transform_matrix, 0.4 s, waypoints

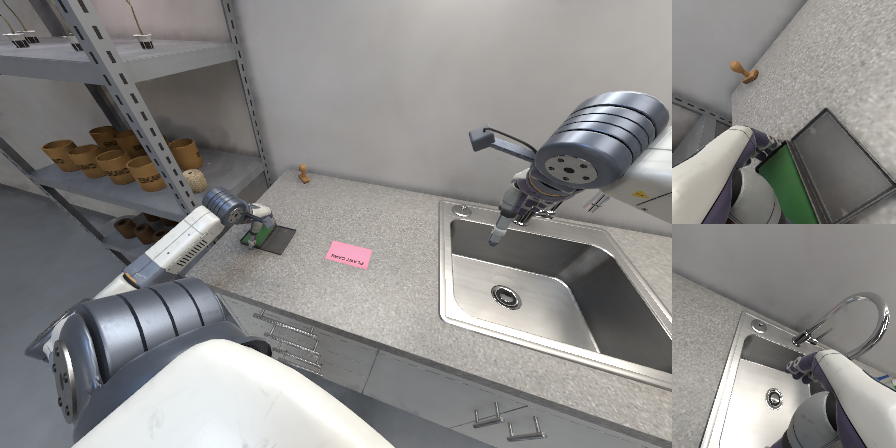R 558 -3 244, 0 0 -100, 100 0 0, 96, tips 15 -12 123, 21 106 124, 4 106 125, -13 107 122, -28 104 102. L 367 555 15, -5 15 -99, -94 -34 -1, 96, tips 15 16 121, 20 -108 123, 4 -106 125, -12 -106 121, -28 -101 104. Base. Camera 114 51 537, 57 45 -69, 62 -78 0
right matrix: 0.001 1.000 0.000 0.558 1.000 -0.001 0.001 -0.003 0.001 0.000 -1.000 0.244; gripper: 0.096; thumb: 0.015 -0.012 0.123; index: 0.021 0.106 0.124; middle: 0.004 0.106 0.125; ring: -0.013 0.107 0.122; little: -0.028 0.104 0.102
left matrix: 0.335 -0.941 -0.047 0.367 -0.929 -0.338 0.149 0.555 -0.156 -0.006 -0.988 0.015; gripper: 0.096; thumb: 0.015 0.016 0.121; index: 0.020 -0.108 0.123; middle: 0.004 -0.106 0.125; ring: -0.012 -0.106 0.121; little: -0.028 -0.101 0.104
base: 0.000 0.000 0.000

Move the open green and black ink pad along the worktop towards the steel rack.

right matrix: 0.001 1.000 0.000 0.558 1.000 -0.001 0.001 -0.002 0.001 0.000 -1.000 0.244
left matrix: 0.334 -0.941 -0.053 0.367 -0.930 -0.338 0.147 0.555 -0.156 0.000 -0.988 0.013; thumb: 0.015 0.020 0.119; index: 0.020 -0.112 0.121; middle: 0.004 -0.109 0.124; ring: -0.012 -0.109 0.120; little: -0.028 -0.102 0.104
